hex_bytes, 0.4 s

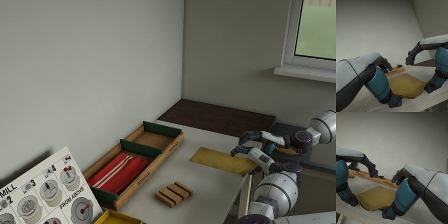R 406 907 1582, -76 65 -7, -64 -71 30, 95, tips 21 0 153, 30 115 155, 5 116 154. L 362 909 1488, -42 65 63, 64 71 -31, 95, tips 21 0 153, 30 -115 155, 6 -116 154. Base. Camera 1803, 1 41 91, 100 -1 0

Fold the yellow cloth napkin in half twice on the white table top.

8057BA7FE8008008004B27FE8488008017CA8007FF7BA80080783A80780080080049F7FF7C18008018378007FF852800800800800
